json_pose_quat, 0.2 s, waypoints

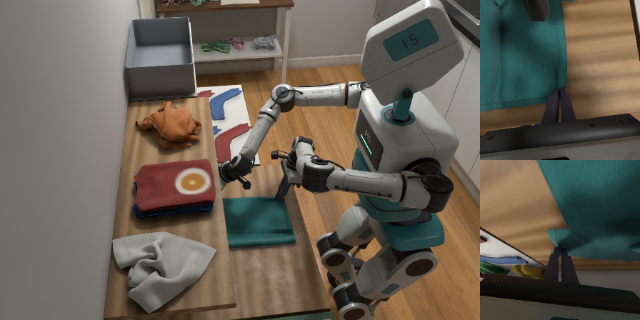R 676 -211 779, 58 -34 -74, 51 86 0, 7. L 378 -133 777, 27 1 -96, 1 -100 0, 6. Base. Camera 679 1021 2006, -10 -75 -66, -99 13 0
{"right": {"position": [0.676, -0.211, 0.779], "rotation": [0.348, 0.246, 0.900, -0.095], "gripper": 0.007}, "left": {"position": [0.378, -0.133, 0.777], "rotation": [0.002, -0.991, -0.005, -0.134], "gripper": 0.006}, "base": [0.000, 0.000, 0.000]}

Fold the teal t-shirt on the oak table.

{"right": {"position": [0.677, -0.207, 0.775], "rotation": [0.348, 0.244, 0.900, -0.092], "gripper": 0.006}, "left": {"position": [0.378, -0.130, 0.773], "rotation": [-0.001, -0.991, -0.006, -0.133], "gripper": 0.005}}
